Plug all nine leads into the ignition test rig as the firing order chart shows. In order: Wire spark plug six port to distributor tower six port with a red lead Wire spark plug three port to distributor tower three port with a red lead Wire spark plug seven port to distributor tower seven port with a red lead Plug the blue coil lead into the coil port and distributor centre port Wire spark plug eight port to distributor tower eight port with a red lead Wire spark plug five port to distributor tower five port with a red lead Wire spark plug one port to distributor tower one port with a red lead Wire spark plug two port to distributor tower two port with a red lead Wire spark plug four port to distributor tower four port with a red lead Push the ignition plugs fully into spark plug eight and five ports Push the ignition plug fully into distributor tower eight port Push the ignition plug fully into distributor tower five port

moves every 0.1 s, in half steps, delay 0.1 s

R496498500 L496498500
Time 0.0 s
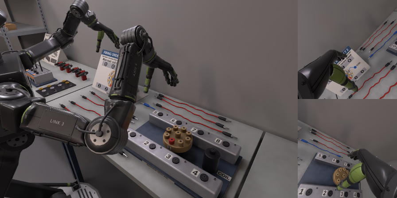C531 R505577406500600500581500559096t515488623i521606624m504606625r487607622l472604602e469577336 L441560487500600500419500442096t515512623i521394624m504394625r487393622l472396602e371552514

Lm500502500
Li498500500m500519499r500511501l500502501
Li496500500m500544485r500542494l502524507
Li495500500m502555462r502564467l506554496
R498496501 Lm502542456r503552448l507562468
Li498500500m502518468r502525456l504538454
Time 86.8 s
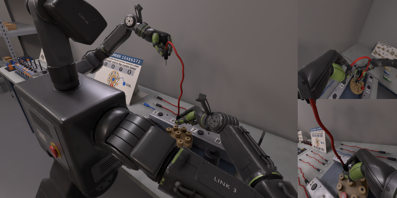C531 R526612398427559535542499591007t515530624i515560626m506544575r490540566l478539560e555588283 L514553433519563425402504479003t515466623i516442625m507455563r490457556l478458551e422574470

Rt501508497i502490496m500500499r500500499l500500499
Rt503525490i505474487m500500497r500500497l501500497
Rt505540479i508462476
Rt506543476i509461474m500500497r500500497
Ri509460474m500500497r500500497l501500497
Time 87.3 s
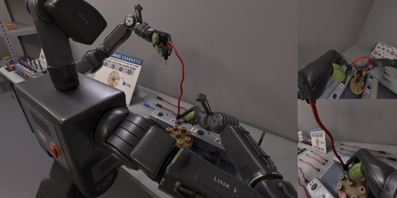C531 R526612398427559535542499591003t515532624i516557625m506544572r490540564l479539557e555588283 L514553433519563425402504479003t515466623i516442625m507455563r490457556l478458551e422574470

Rm500500497
Rt506540478i509459473m500500497r500500497
Rm500500497r500500497l500500498
hold
R498494501t507539478m500500497r500501497l500501498
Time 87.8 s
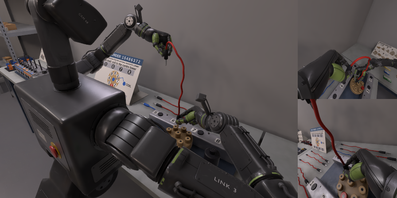C531 R526612398427559535542499591002t514534623i516558626m506544568r490540559l479539554e555588283 L514553433519563425402504479003t515466623i516442625m507455563r490457556l478458551e422574470

R498490501
R501486502m500500497l500501498 L500498500
R505484502 L504502500
R513488503497500499500m500501498r500501499l500501499 L510504502
R517494503 L515508504
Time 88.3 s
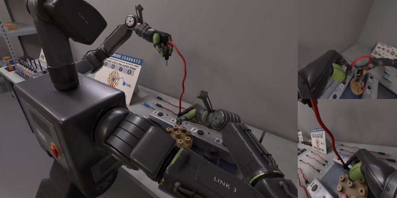C531 R528609399428560534542499591002t514534623i516559626m507544564r490541557l478541551e556588284 L515554433519563425402504479003t515466623i516442625m507455563r490457556l478458551e423574469

R520496504497500499500 L518510505
R519498502496500497500r499501499l500501500 L517510503
R514498502496500497500 L514508502
R510498502 L512506501
R504500500
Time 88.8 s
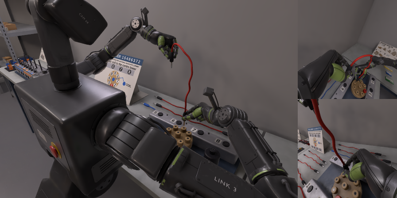C531 R534609399428561533542501591003t514534623i516559626m507545563r490543556l478542551e556589286 L521556434519563425402504479003t515466623i516442625m507455563r490457556l478458551e427575468

hold
hold
hold
hold
R496500502
R496502502t508539479i509458473
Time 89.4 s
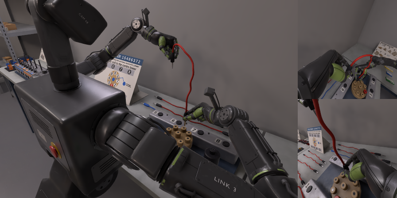C531 R534609399428562533542501591003t514534623i516559626m507545563r490543556l478542551e556589286 L521557434519563425402504479003t515466623i516442625m507455563r490457556l478458551e427575468

R496506500
R496510500
R496512500
R497514499
R498516501
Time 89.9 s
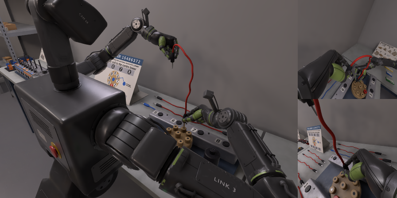C531 R534613400428562533542501591003t516534623i516558626m507545563r490543556l478542551e556590286 L521557434519563425402504479003t515466623i516442625m507455563r490457556l478458551e427575468

R498512501
R497506499499502498500
hold
R497500499
hold
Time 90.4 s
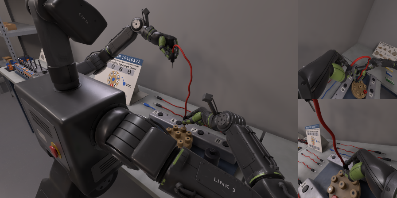C531 R534615400429562533543501590003t516534623i516558626m507545563r490543556l478542551e556591286 L521557434519563425402504479003t515466623i516442625m507455563r490457556l478458551e427575468

hold
R496502497502500499500
R496508497504500500500
R496514497506500499500
R496522496505500497500
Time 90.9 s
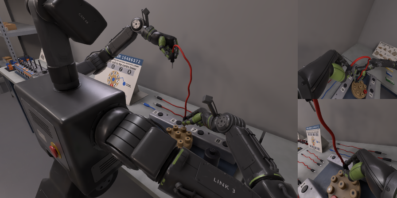C531 R534616400429561535543499590003t517534623i516558625m507545563r490543556l478542551e555591285 L521557434519563425402504479003t515466623i516442625m507455563r490457556l478458551e427575468

R496524496504500498500
R496528497
R496530497
R494526496
hold
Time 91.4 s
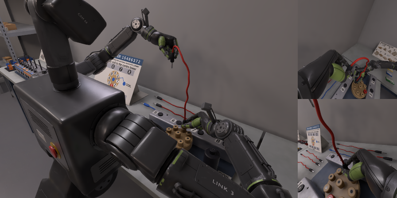C531 R534621400430561537543495590003t519534623i516558625m507545563r490543556l478542551e554592284 L521557434519563425402504479003t515466623i516442625m507455563r490457556l478458551e427575468

R495512498t502540478
R495506498
R495496498
R495490498 L498498501
R496486497
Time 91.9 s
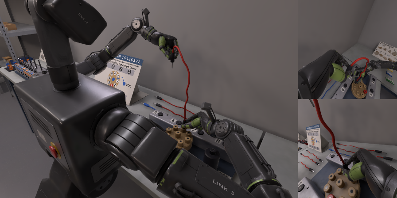C531 R534620400430561536543496590003t517534623i516559625m507545563r490543556l478542551e554592284 L521557435519563425402504479003t515466623i516442625m507455563r490457556l478458551e427575468

R496486497
hold
hold
Rt508539478
L496500500
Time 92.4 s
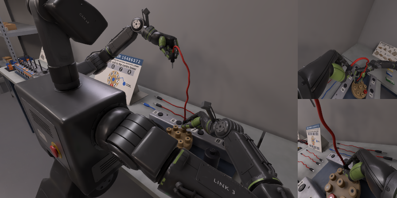C531 R533620399430561536543497590002t514535623i516559626m507545563r490543556l478542551e554591284 L521557434519563425402504479003t515466623i516442625m507455563r490457556l478458551e427575468

L494508501
R500492500 L492520502
L489536505501500502500
R497494499 L488548508503500501500
R497496499 L489560510503500501500
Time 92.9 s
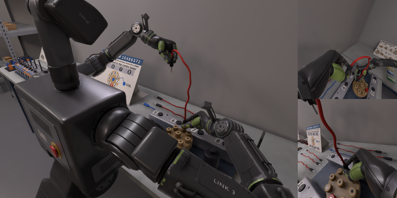C531 R533619400430561536543496590002t515535623i516559626m507545563r490543556l478542551e554592284 L520565436519564425402504479003t515466623i516442625m507455563r490457556l478458551e424580469

R499498498 L489566510503500501500e476532501
L489566510503500501500
R497500499 L490564507505500502500
Rt508539478i510458473 L496562500
L503558492504500503500
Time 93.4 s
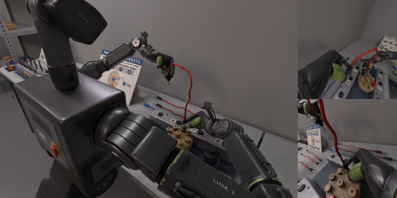C531 R533620400430561536543496590002t516535623i516559625m507545563r490543556l478542551e554592284 L518583438518566427402503479003t515466623i516442625m507455563r490457556l478458551e418589468

L509558487505500502500
L512556483505500502500
L514552482505500502500
L513550480
L512546479503500501500
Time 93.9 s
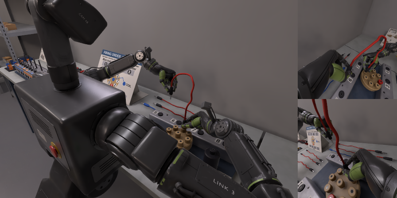C531 R533620400430561536543496590002t517535623i516559625m507545563r490543556l478542551e554592284 L522599434517570430402502479003t515466623i516442625m507455563r490457556l478458551e419596466

L512540479505500502500
L514532475505500502500
L514528471
L514524471503498501500
Rt508539478 L515524472505498502500e517502494
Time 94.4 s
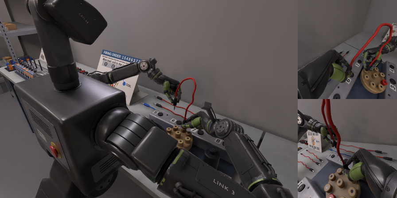C531 R533620400430561536543496590002t517535623i516559625m507545563r490543556l478542551e554592284 L526608427516572432402501479003t515466623i516442625m507455563r490457556l478458551e422599464

L515522472e517502494
R497498499 L514522473503500501500
L508522480
L506518486
L502514490
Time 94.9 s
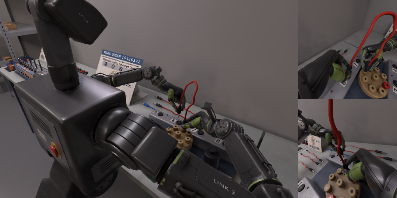C531 R534620400430561536543496590002t518534623i516559625m507545563r490543556l478542551e554592284 L530615421515574434402501478003t515466623i516442625m507455563r490457556l478458551e426601462

L499508494
hold
hold
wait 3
L497500499499500498500
L496502500496500497500
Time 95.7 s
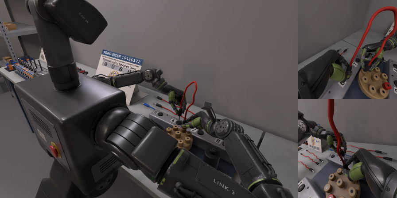C531 R534620400430561536543496590002t518534623i516559625m507545563r490543556l478542551e554592284 L531617420515574434402501478003t515466623i516442625m507455563r490457556l478458551e427602461

L495504503492500497500
L496504504489500496500
L496504502492500497500
L498502501495500498500
hold
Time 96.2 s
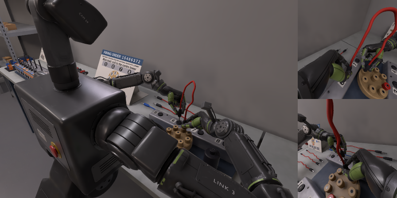C531 R534620400430561536543496590002t518534623i516559625m507545563r490543556l478542551e554592284 L531618420517569429402502478003t515466623i516442625m507455563r490457556l478458551e425605460

hold
hold
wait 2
Rt508540477i510458474 L496496497
hold
hold
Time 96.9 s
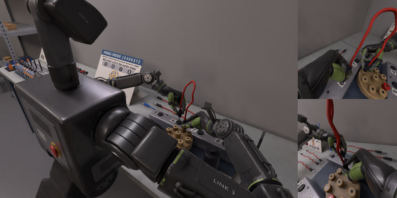C531 R534620400430561536543496590002t518535623i516559625m507545563r490543556l478542551e554592284 L531618420517568429402502478003t515466623i516442625m507455563r490457556l478458551e425605460

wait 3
L496498500
hold
L496500500
L496504500
L496510500
L496514502
L498514501
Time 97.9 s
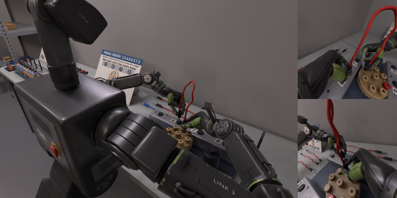C531 R534620400430561536543496590002t518535623i516559625m507545563r490543556l478542551e554592284 L531620420517568429402502478003t515466623i516442625m507455563r490457556l478458551e424607460

L497510499
L496504497
hold
hold
hold
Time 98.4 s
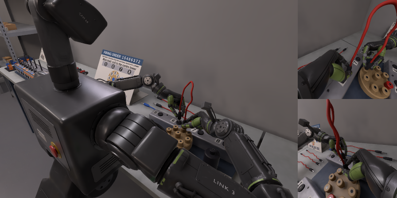C531 R534620400430561536543496590002t518535623i516559626m507545563r490543556l478542551e554592284 L531622420517568429402502478003t515466623i516442625m507455563r490457556l478458551e424607459

L497504499
L497508499
L497516499
L497522499
L496524497
L495530498
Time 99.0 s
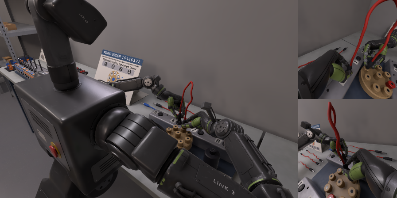C531 R533620400430561536543496590002t518535623i516559626m507545563r490543556l478542551e554592284 L531624421518568428402503478003t517466623i516442625m507455563r490457556l478458551e424609459

L495534498
L496532497
L496520497
L496514497
L496506497
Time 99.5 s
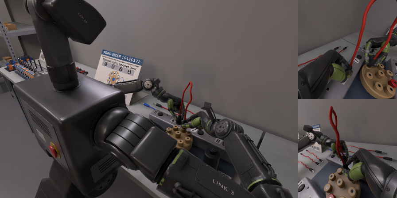C531 R533620400430561536543496590002t518535623i516559626m507545563r490543556l478542551e554592284 L531627421518567428402503478003t518467624i516442625m507455563r490457556l478458551e424610458

L496498496
L494494496
L495490498
L495490498
hold
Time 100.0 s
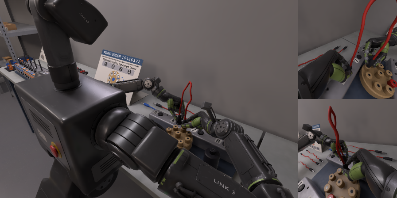C531 R534620400430561536543496590002t518535623i516559625m507545563r490543556l478542551e554592284 L531626420517568429402501478003t515466623i516442625m507455563r490457556l478458551e424610458

hold
hold
R496502497 L497498499
R496508497 L497504499
R496516497 L496512500
R496522497 L496520500
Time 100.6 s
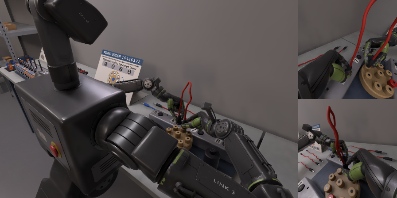C531 R534620400430561537543495590002t519535623i516559625m507545563r490543556l478542551e554592284 L531626420517568429402502478003t515466623i516442625m507455563r490457556l478458551e424610458

R496522497 L496524500
R495520498t504530486i507467483 L497524499t504469486i506532483
R495516498t501511497i502488496 L496520497t501489496i502512496
R495512498t499499500i500501500 L496516497500500504500t499501500i500499500
R494504496t499497500i500503500 L496510497t499503500i499497500
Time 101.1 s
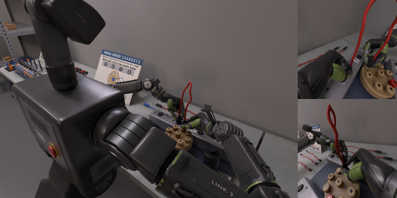C531 R534621400430561538544494590003t522534623i516559625m507545563r490543556l478542551e554593284 L531627421518568429402503478004t517467624i517442625m507455563r490457556l478458551e424611458

R498492496t498495500i499504500 L496502500t498504500i499495500
R505476493t495493500i499506499m500498503r500500503l501498502 L494482510t498505500i499494500m500502503r500502504l500501504
R513466489t495495501m500499503r500499504l500499503 L492470520i499495500m500503505r500501503l500501503
R522460485499500498500t495498501i499503500m500499508r500498507l501498505 L487460529503500501500m500500506r500502507l501502506e495472518
R530456483497500495500r500499504l500499503 L485454538506498504500t499500500m500500504r500500504l500500503e495462522
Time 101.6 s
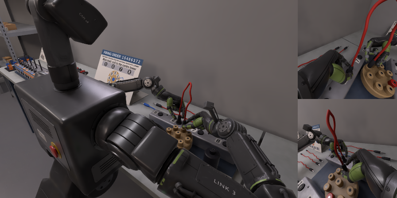C531 R536617398430561536543496590013t518527624i515567625m507544566r490542559l478541553e554588282 L530624423517568429402501478012t516473624i515434625m507458567r490458559l478459554e423607460

R528454489491502487500i500499500m500500504r500501504l501498503 L486450549512496507500r500500504l500500503e498454523
R527454496486504480500m500500502r500500502l501499503 L487450560519494511500m499500502r500500502l500500502
R529464508481504476500m500500502r500500502 L487460573527490514500t500500501m499500502r500500502
R532476520479506470500 L490472583530488516500t500500501m500500502
R535484530478508469500m499500502r500499501l500500501 L491480589531490518500m500500502r500500501l501500501
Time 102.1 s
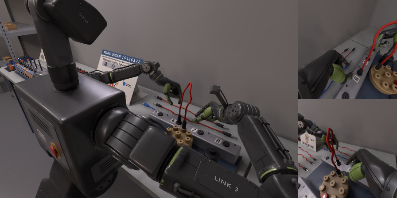C531 R545607397442576530545500589012t516527624i515566625m507543572r490541564l479539558e558586288 L527613441514581443404497472013t515473624i515433625m506457571r490459564l478460558e423593466

R536488533478508469500r500499501 L489484590531490518500m500500502r500501501
R537492535478506469500m500500502 L490486588531488518500m500500502
R538496537478506469500r500500501 L491488585531488518500m500500502r500501501l500501501
R537498540478508469500 L490492583533490517500m500499502
R536498540478508469500 L486496580533490517500
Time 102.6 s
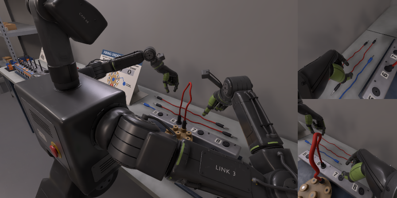C531 R558606406469594514552504585012t516527624i515566625m507543574r490540566l479538559e564590310 L524610466503595470409490460013t515473625i515433625m506457573r490460566l478461559e427581468

R535502543478506469500 L483500580533488517500
R536508545480506468500 L484502577533488517500e513468498
R538516546480506468500 L486508571531488518500
R540520545478506469500 L487514564530488516500
R537528544478506469500 L486524558532490515500
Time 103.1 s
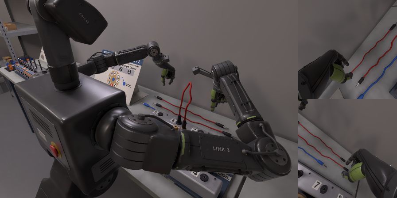C531 R569608416495600497558505581012t516527624i515566625m507543575r490540566l479539559e565589328 L521611487490599496415489448013t515473625i515433625m506457574r490460566l478461560e430574467

R535538543478506469500 L485530552533490517500
R532546538480506468500e487498560 L483540542531488518500
R530554534480506468500e484502557 L482548536533488517500
R528560531478506469500 L480554528533490517500
R525566528478506469500 L481556520530490516500
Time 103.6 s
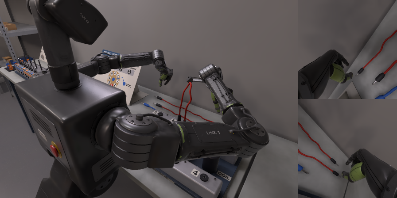C531 R580619427523594476565504576012t516527624i515566625m507543575r490540566l479539559e562588345 L516621502472593523423493436013t515473625i515433625m506457574r490460566l478461560e434575466

R521568525481506471500 L483558515528490515500
R518566522483504475500 L487554509527490514500
R511552517487502482500 L491544504519492511500
R505538511493502490500 L496530502510496506500
R502520504498500496500 L496514502505500502500
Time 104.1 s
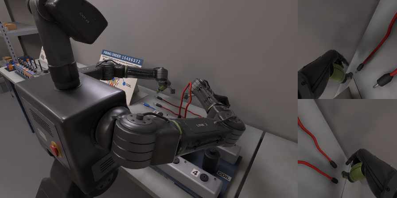C531 R587635433543580458569501572012t516527624i515566625m507543575r490540566l479539559e555593359 L512636507457580541430499429013t515473625i515433625m506457574r490460566l478461560e440582462

L497502499503500501500
hold
hold
hold
hold
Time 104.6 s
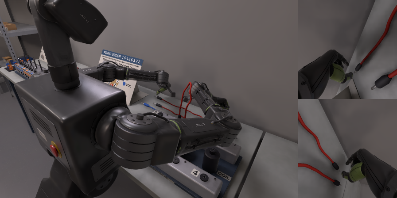C531 R588638434544579457569500572012t516527624i515566625m507543575r490540566l479539559e554594360 L512638507456579543430500428013t515473625i515433625m506457574r490460566l478461560e441584462

hold
R499500498 L499498498
hold
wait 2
R495504498 L498506496
R493514499499500498500 L499514494
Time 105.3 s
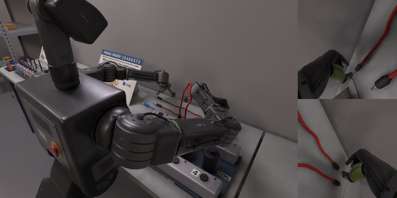C531 R588638434544579457569500572012t516527624i515566625m507543575r490540566l479539559e554594360 L512638507456579543430500428013t515473625i515433625m506457574r490460566l478461560e441584461

R491528500 L499524494e510508493
R492534502 L500530496
R496534500 L501530497
R497528499t499505500i500496500 L499528498t500494500i500504501
R497516499 L498518496
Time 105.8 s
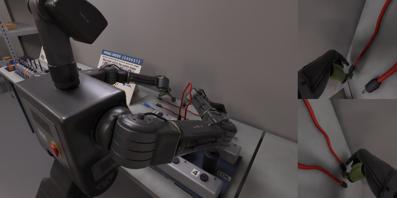C531 R587647434544579457570500572011t515528624i515566625m507543575r490540566l479539559e551598361 L513647507456579543430500428012t515472625i515434625m506457574r490460566l478461560e443587460

R497506499t499505500i500496500 L498508496t500494500i500505500
R498502496t500505500i500496500 Lt500495500i501508500
R498500496t501505500i501496500 Lt500500499
R499500498t501505500i500499500 Lt501498499i501503499
R499498498t502515494i503484494m500500498r500500499l500501499 Lt502481493i503519492m500500498r500500499l501499499
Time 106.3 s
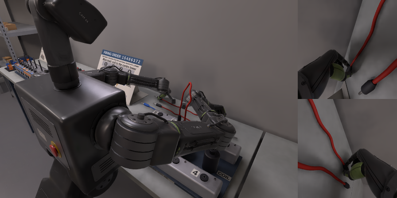C531 R586648434544579457569500572004t514534625i515563626m507543575r490540566l479539559e551599361 L513648506456579543430500428005t515468625i515439627m506456574r490460566l478461560e443588459

R497488499t504531485i506469485m500500497r500500497l501501498 L499490498t504465484i506532483m500500497r500500497l501500497
R498472501t505537480i507463480m500500497l501500497e505484502 L500474496t506456475i509541474m500500497l501499497
R496454504t504529486i505471486m500500497r500500497l501501497e507474505 L502454495t506459478i508538477m500500497r500500497
R494444505t503521492i504478491m500500497r500500497 L501446493t505467484i506532483m500500497r500500497l501499497
R494452505t503518493i503480492m500500497r500500497l500500498 L502452495t505475490i504525488m500500497
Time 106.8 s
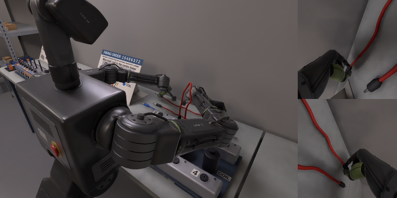C531 R586642435544579457569500572001t514536624i517561625m507543571r490540563l479540556e552596361 L513642506456579543430500429002t513465624i516440625m506456571r490460563l479460556e442586460

R496466502m500500497r500500497l500500498 L501466497t504480493i503520492m500500497r500500497l500500498
R497484499500498500500m500500497l500500498 L499484498t505480493m500500497r500499497l500500498
R499492498t505519493m500500497r500501497l500501498 L499494498m500500497l500500498
L499496498m500500497r500499497l500499498
Rm500500497r500501498l500501498
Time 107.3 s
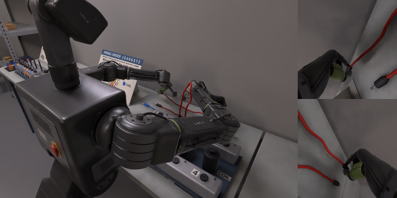C531 R586636436545579458569500572002t514535624i518561625m507543566r490541558l478540553e553593362 L514636505456579543430500428003t514466624i516440625m507456566r490459558l479460552e442583461

Lt504478492m500500497r500499498l500499499
Rm500501498r500501498l500501499
hold
R497496499 Lm500499499r500498499l500499499
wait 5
R501488502501500502500t505519493m500501499r499501500 L495488494498500496500
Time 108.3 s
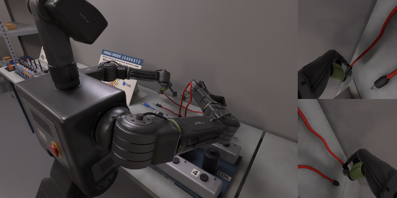C531 R586636436545579458569500572002t515535624i518561625m507544563r490542556l478542551e553593362 L514636505456579543430500428003t515466624i516440625m507455562r490457556l478458551e442582461

R505478506503498505500 L490478489497498495500
R511464517505496511500 L483464479495496489500e474484515
R517452525509494518500 L476454469492496484500e460478522
R519446535511492522500 L472450462490494480500t504476491i504522491e455480522
R519448538509492522500 L474452457489492478500t505472488i505526488
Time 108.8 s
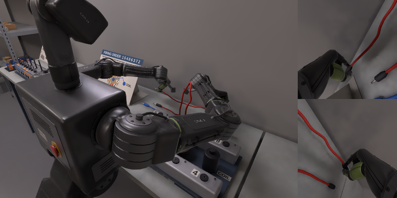C531 R588629440539584462567503574003t517535624i518561625m507545562r489543556l478542551e554589363 L511630501462584539432503427003t515466624i516440625m507455562r490457556l478458551e436579465

R512460530509494518500t503522491i502478491 L481462467491494482500t506468485i506530485
R507474519508494512500t503526489i503474489 L488476479493496490500t506464482i507534482
R504486509t503525489i503475489r500501499 L494488487496498496500t506465483i507533482
Rt502519493i503481493l500500499 Lt505473489i505526488m500500499r499500499
Rt501519493 Lt504480492i504520492
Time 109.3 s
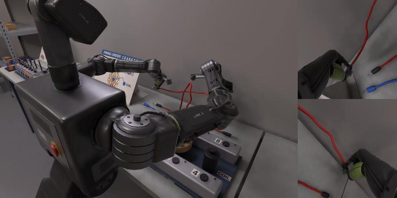C531 R591620448528591469562507578003t518535624i515561625m507545562r489543556l478542551e552583368 L507622494472591532436507424003t515465624i516440625m507455562r490457556l478458551e428577468

Lt504479492
Rt500519493 Lt503479492i503520492m500500501
hold
hold
hold
